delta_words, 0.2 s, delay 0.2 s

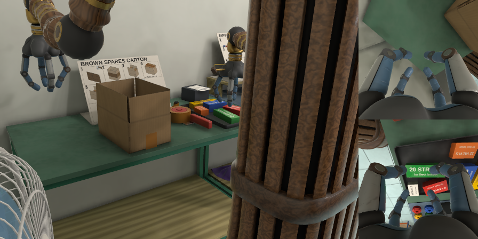R 247 390 1384, 0 100 0, 31 0 95, 87, tips 0 -54 179, 53 0 179, 0 53 179, -53 0 179. L -473 264 1111, -3 100 6, 83 -1 56, 50, tips 0 35 179, 35 0 179, 0 -35 179, -35 0 179. Base. Camera 1296, 0 33 94, 100 -1 0

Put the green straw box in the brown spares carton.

R right 2 up 1 near 1 open 1t500500500i500500500m500500500r500500500 L right 1 up 2 near 1 tipaway 0 open 1i500500500m500500500r500500500 B522498499
